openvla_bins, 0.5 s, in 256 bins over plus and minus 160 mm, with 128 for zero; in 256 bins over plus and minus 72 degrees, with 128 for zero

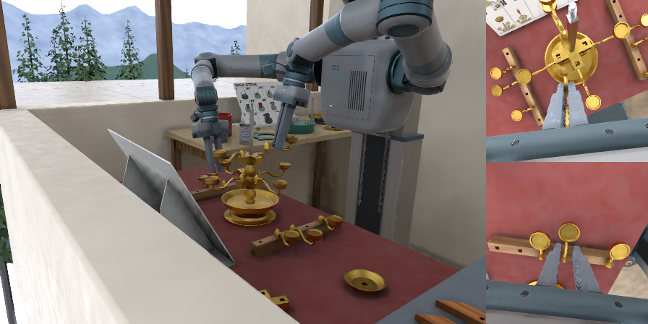R -92 25 1353, 14 99 6, 81 -15 56, 22. L 100 -51 1100, -24 95 18, -33 -25 91, 6. Base. Camera 463, 1 -96 -26

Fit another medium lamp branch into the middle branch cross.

128 128 128 128 128 128 44 109 124 147 128 106 122 0 128 128 128
